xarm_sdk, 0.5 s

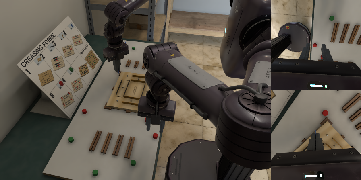R 571 -76 87, 0 0 -100, -65 -76 1, 1. L 334 278 136, 0 0 -100, 100 0 0, 32. Base. Camera 295 738 733, 16 -72 -68, -98 -22 0
right.set_servo_cartesian([571.3, -75.5, 87.3, 179.7, 0.0, -40.3])
right.set_gripper_position(9)
left.set_servo_cartesian([334.3, 278.2, 136.5, 180.0, -0.1, 90.0])
left.set_gripper_position(249)
base.move(0.0, 0.0, 0.0)

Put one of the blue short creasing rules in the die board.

right.set_servo_cartesian([553.8, -20.7, 89.2, 180.3, 0.1, -21.1])
right.set_gripper_position(2)
left.set_servo_cartesian([334.3, 277.9, 136.7, 180.0, -0.1, 90.0])
base.move(-0.1, -0.1, 0.0)
